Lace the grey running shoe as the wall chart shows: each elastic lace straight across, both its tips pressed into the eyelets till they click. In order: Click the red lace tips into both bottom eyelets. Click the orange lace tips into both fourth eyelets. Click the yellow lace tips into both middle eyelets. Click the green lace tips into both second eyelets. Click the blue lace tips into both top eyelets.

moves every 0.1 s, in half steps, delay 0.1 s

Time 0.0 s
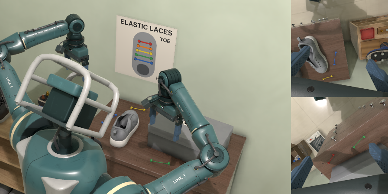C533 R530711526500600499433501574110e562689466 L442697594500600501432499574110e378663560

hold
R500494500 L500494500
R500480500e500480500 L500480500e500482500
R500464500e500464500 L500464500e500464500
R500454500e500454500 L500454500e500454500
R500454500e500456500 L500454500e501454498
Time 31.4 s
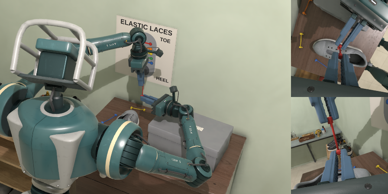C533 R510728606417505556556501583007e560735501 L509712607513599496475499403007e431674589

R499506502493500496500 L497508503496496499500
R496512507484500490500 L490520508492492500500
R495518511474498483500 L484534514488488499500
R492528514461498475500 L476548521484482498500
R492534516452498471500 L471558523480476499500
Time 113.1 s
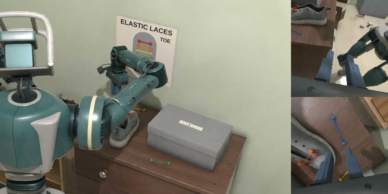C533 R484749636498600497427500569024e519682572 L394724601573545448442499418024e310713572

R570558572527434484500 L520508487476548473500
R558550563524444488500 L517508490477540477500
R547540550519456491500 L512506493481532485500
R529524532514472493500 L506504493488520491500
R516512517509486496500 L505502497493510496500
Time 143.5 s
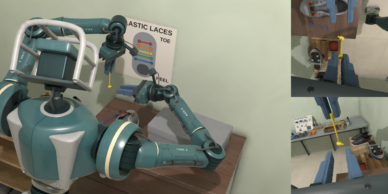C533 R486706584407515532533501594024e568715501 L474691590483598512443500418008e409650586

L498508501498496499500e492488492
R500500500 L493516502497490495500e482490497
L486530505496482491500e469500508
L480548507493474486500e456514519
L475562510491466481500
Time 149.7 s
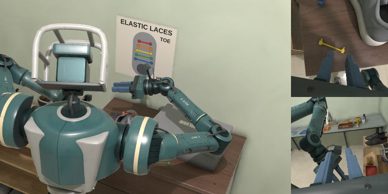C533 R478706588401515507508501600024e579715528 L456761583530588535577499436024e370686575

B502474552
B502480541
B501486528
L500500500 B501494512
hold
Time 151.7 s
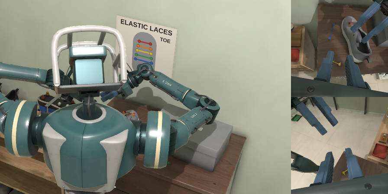C533 R467726591422559479474500597024e568705558 L452714585546570555577500436024e353671544

R477564508514480454500 L498386516522512479500e467498452
R475570510517478453500 L497386518525512478500e470506457
R472578511522476448500 L497390520528514474500e473516462
R468582510527476445500 L499394520528514472500e476516467
R466584510529474446500 L497408520529514470500
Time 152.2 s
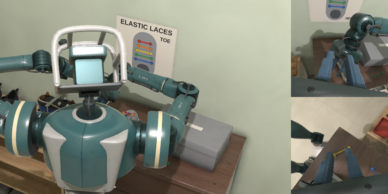C533 R460745594461590480455500589024e546696568 L451685590565544562569500428024e345672533

R468584510530474448500 L497424518527514470500
R472572511528478456500 L497450518524514473500
R477556508524482465500 L498470514518510478500
R486536505516490477500 L500486508512506487500
R493520502509494488500 L501494504506504493500
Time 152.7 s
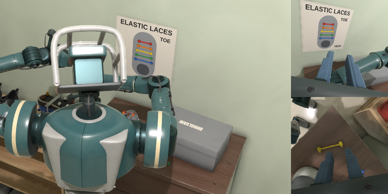C533 R453762596499600497439501580024e523694571 L451672594578518561562500421024e342679529

L501500502503502497500
hold
hold
hold
R500502500500498500497
R500508500500496500500 L500500500
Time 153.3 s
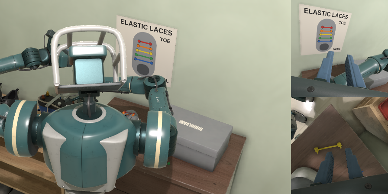C533 R453763596500600499439501579024e522694571 L451672594578516560561500421024e342679529

R500520500500490500500
R500530500500484500500
R502538501500482500500
R502540501500482500500
R504536501500486500503
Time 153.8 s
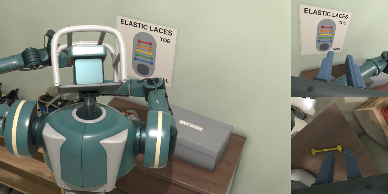C533 R453770596501600499430501571021e521699571 L451672594578516560561500421024e342679529

R502528501500490500500
R501520502500496500497
R500514500
R500508500
hold
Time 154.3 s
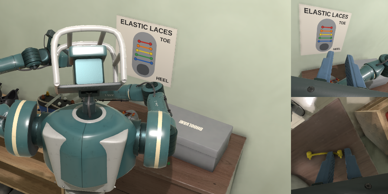C533 R454776597501600499426501567021e520701570 L451672594578516560561500421024e342679529

hold
R500502500500500500497
hold
R500502500500500500497
hold
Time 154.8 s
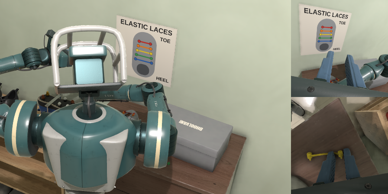C533 R454776597501600499426501567015e520702570 L451672594578516560561500421024e342679529

R500500500500500500497
hold
R499502502501500502497
hold
R499500502500500500497
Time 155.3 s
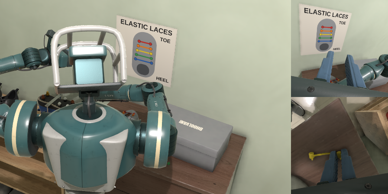C533 R454776597500600499426501567009e521701570 L451672594578516560561500421024e342679529

hold
hold
R500502500
hold
hold
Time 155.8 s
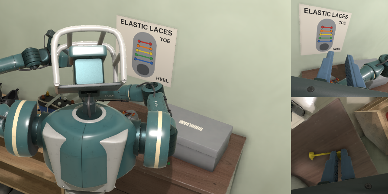C533 R454776597501600499426501567008e520702570 L451672594578516560561500421024e342679529

R500500500
R500496500
R502490499
R503482495
R506472491
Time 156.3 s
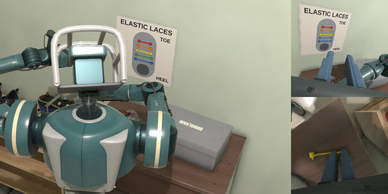C533 R454774596500600499426501567008e521700571 L451672594578516560561500421024e342679529

R510464486 L498500499
R513460481 L494500498
R516460477 L492500498
R519464474 L488500497
R524466473 L485500496
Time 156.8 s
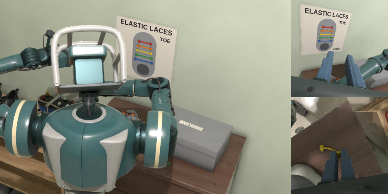C533 R457765592500600499426501567008e528694571 L449672594578516560561500421024e341680527

R523466475 L483502495
R521464477500502500500 L481502495
R517458484498508499500e522466495 L481502495
R513448491498514501500e520466495 L479500494
R512434501498524501500 L479500494
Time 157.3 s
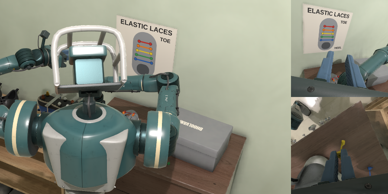C533 R463755586500600499428501570008e535687570 L445673592578516560561500421024e338683522

R513424507498530501500 L479502494
R510414515498538501500 L481502495
R510408517497544503500 L481502495
R512404518497546503500 L483504495
R512404518499546504500 L486504496
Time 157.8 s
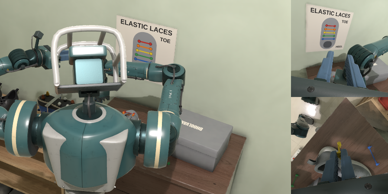C533 R465733589497600497454501589008e539676568 L439673591578516560561500421024e337686517

R510402517499546504500 L492504498
R512402518499548504500 L500504500
R512404518499548504500 L508504502
R512404518499546504500e497448481 L514504502
R512404518499546504500 L520504503
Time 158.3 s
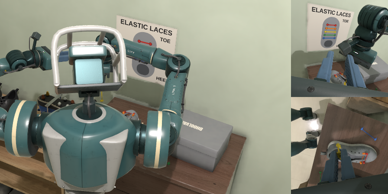C533 R468707593492600499496501600008e540664563 L439674591578516560561500421024e337686517

R512404518501546502500 L528504505
R509406519501546502500 L537506508
R509404519501546504500 L543506509
R510406517501546504500 L552504514e525472552
R512408518503544503500 L560504516e532470560
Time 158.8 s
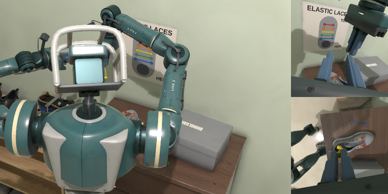C533 R471681598489599503538501593008e535652558 L448675593578516560561500421024e341681527

R510418515501540502500 L564502515
R509428513501536502500 L560502516
R508446510501528502500 L550502513
R504462507502518501500 L539502508
R503478505502510501500 L525500507
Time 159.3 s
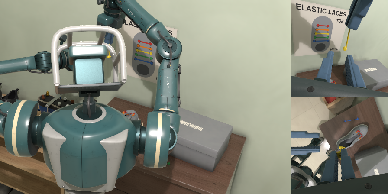C533 R473663601488599508565502576008e527645553 L463676596578516560561500421024e350677542

R501490502500506500500 L512500503
R501496502 L504502501
hold
L500500500
hold
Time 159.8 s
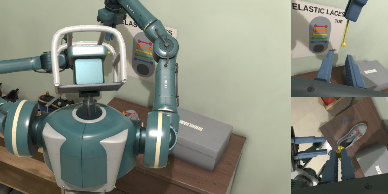C533 R473660602488599508568502573008e526644553 L466676597578516560561500421024e351677544

hold
hold
hold
hold
hold
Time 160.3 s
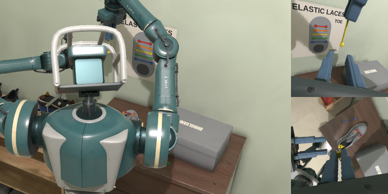C533 R473660602488599509568502574008e526644553 L466676597578516560561500421024e351677544

hold
hold
hold
hold
hold
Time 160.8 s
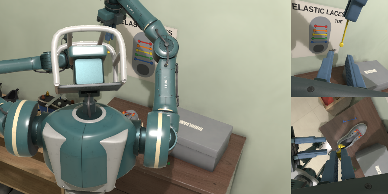C533 R473660602488599508568502574008e526644553 L466676597578516560561500421024e351677544

hold
hold
hold
hold
hold
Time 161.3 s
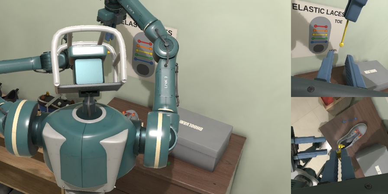C533 R473660602488599508568502574008e526644553 L466676597578516560561500421024e351677544

L502500501500500500496
L505498503
L511498507500504500500
L515496512500508500500
L521496516500508500500e515484512
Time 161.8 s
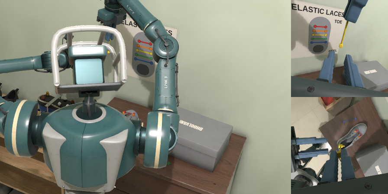C533 R473660602488599509568502574008e526644553 L467676598579516559559500420020e353677546

L523498516500508500500
L521500514500508500503
L518500511
L514500510
L511502507500500500497
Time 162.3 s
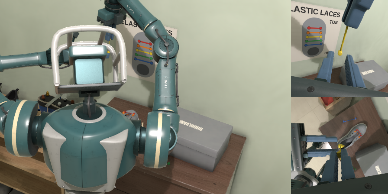C533 R473660602488599509568502574008e526644553 L472676602583516554554500416023e357674549

hold
L502500501500500500497
hold
L500500500500500500497
hold
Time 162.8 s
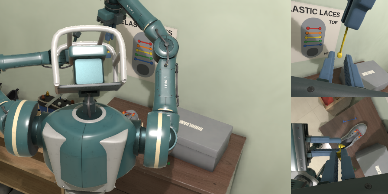C533 R473660602488599509568502574008e526644553 L473676603583516554555500416016e357674550

L500500500500500500497
hold
L500500500500500500497
hold
L500500500500500500497
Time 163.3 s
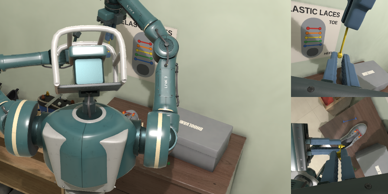C533 R473660602488599508568502574008e526644553 L473676603583516554555500416010e357674550

hold
hold
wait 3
R500500500499502502500
R502500501497504503500 L498500499498502501500
R506500502487510509500 L494502498497504505500
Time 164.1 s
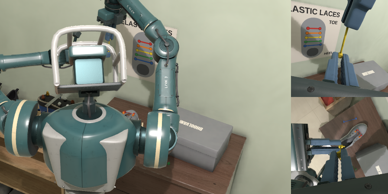C533 R473660602487599508569503573008e526644553 L473676603583516553554500416008e357674550

R508500502479518517500 L490500497495504509500
R512502503471526523500 L486500496493506513500
R516502502464530528500 L483496495490508514500e499444467
R518504503459534530500 L480490497492506514500e497460472
R516506502457536530500 L480488497492508514500e497486487
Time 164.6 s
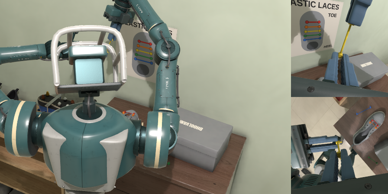C533 R477661603466593486579536549008e529650557 L469675602583528548550500413008e356663543

R514510502455536527500 L483488495490510516500e498504499
R512512503454534527500 L485486494490510516500e502508507
R510514503454534527500 L489482495492508516500
R508516500452536525500 L490480497493508517500
R506518500453536523500 L495480497493510517500
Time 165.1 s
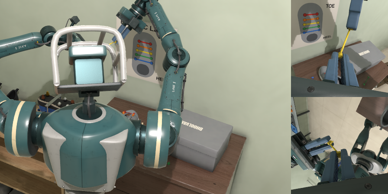C533 R479664604438571467575566501008e541661562 L466670601581544538543500410008e357663544

R504518501451536520500 L497480497492510516500
R500516500450536518500e561542498 L500480500492508516500
R498516499450536516500 L501478502493508517500
R496516499450536516500 L504478501493510517500
R492516500449534513500 L506480502493508517500
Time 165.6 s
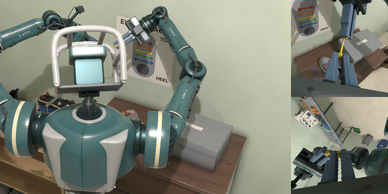C533 R479668604416543466555566448008e557673561 L466665601577558528534499406008e364659548

R490514499447534511500 L510484503495508517500
R488512499448536509500 L512484503495508517500
R488510499448536507500 L512486503495508517500
R486508498448536507500 L514488504495508517500
R484506498449536505500 L513492506495508517500
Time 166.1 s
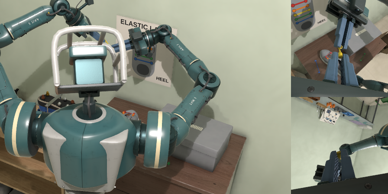C533 R476671604405522480527534410008e570680556 L469661601568571519527500404008e374653552

R484504498451534504500 L515494506495508517500
R488500499460528502500 L514498504496508514500
R490500499469520500500 L512500503497506510500
R492500500479514501500 L505500503498502506500
R496500499488508499504 L503500503499500504500
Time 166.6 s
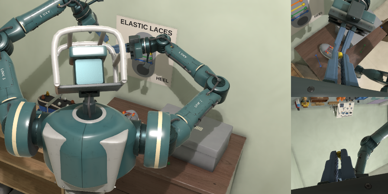C533 R473672604401516496504502400008e576680551 L472660603561578513522499402008e383650555

L502500501
R500498500500500500500
hold
R500502500500500500512
hold
